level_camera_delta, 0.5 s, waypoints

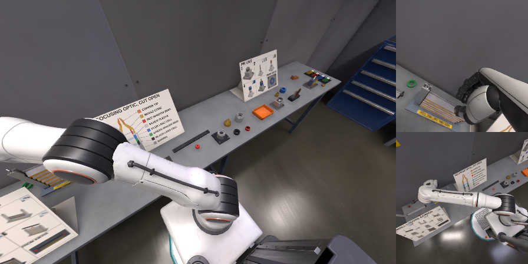R -678 516 285, 4 100 2, -47 0 89, 16, tips 21 48 177, 34 85 178, 9 85 178, -14 57 94, -31 56 84. Base. Head -34 52. Camera 778, 0 79 62, 100 0 0

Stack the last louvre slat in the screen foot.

R502501502t500500500i500500500m500500500r500501500l501500500 B500502500
